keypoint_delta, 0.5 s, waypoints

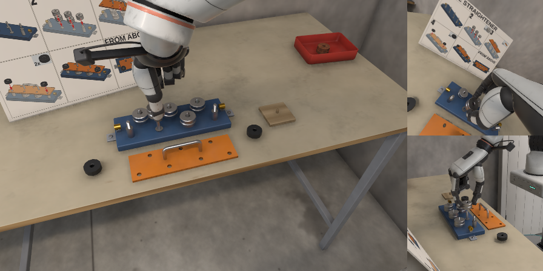R -106 415 493, 1 100 0, -28 0 96, 17, tips 22 40 176, 21 93 178, 9 64 89, -14 60 79, -31 59 72. Camera 507, 0 72 70, 100 0 0

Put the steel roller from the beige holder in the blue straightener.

R500507500496500515504499486t501510497i501490497m500500500r500500500l501500500
